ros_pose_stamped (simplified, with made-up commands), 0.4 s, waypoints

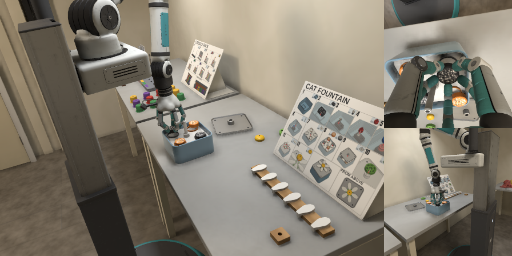R 281 134 108, 0 0 -100, 93 37 0, 38, tips 0 -26 146, 24 -7 145, 16 22 146, -16 23 146, -26 -8 146. Base. Camera -122 -983 686, 36 82 -45, 87 -46 -14
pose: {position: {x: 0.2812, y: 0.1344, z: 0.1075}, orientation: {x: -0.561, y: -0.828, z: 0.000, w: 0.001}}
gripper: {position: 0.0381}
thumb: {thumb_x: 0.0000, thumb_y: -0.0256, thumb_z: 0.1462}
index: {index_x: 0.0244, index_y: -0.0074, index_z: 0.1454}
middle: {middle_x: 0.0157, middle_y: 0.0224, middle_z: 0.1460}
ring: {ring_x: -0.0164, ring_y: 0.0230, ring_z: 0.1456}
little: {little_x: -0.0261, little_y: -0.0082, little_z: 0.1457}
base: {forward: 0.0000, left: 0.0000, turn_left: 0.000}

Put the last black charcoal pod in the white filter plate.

pose: {position: {x: 0.2810, y: 0.1345, z: 0.1055}, orientation: {x: -0.561, y: -0.828, z: 0.000, w: 0.001}}
gripper: {position: 0.0231}
thumb: {thumb_x: 0.0000, thumb_y: -0.0167, thumb_z: 0.1426}
index: {index_x: 0.0153, index_y: -0.0029, index_z: 0.1408}
middle: {middle_x: 0.0075, middle_y: 0.0110, middle_z: 0.1396}
ring: {ring_x: -0.0090, ring_y: 0.0126, ring_z: 0.1401}
little: {little_x: -0.0142, little_y: -0.0047, little_z: 0.1403}
base: {forward: 0.0000, left: 0.0001, turn_left: 0.000}
